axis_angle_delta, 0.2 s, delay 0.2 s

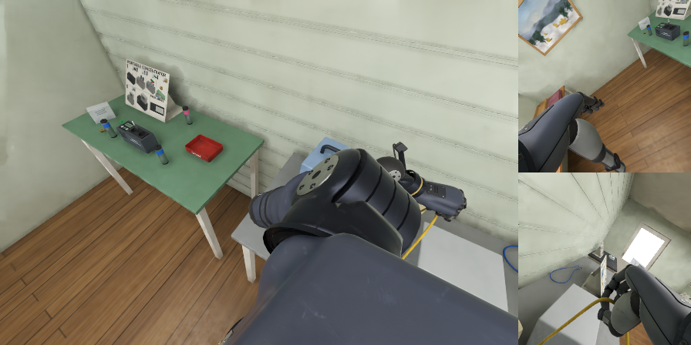R -178 -569 349, -48 -21 -85, -87 -6 50, 0, tips 17 41 107, 19 51 108, 7 45 63, -11 43 56, -22 42 51. L 430 218 576, 0 0 -100, -100 0 0, 96, tips 15 12 123, 21 -106 124, 4 -106 125, -13 -107 122, -28 -104 102. Base. Head -58 50. Camera 91 -66 846, 34 -54 -77, -85 -53 0

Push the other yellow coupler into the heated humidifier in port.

right position: 0.0 0.0 1.2; rotation: -0.03 0.78 0.63 1.3; gripper: 0.0; thumb: 0.2 0.9 -0.6; index: 0.2 -0.8 -0.6; middle: 0.0 0.0 0.1; ring: 0.1 -0.1 0.0; little: 0.1 -0.1 0.1
left position: 0.0 0.1 0.0
base: 0.0 0.0 0.0
head: 0.1 0.0
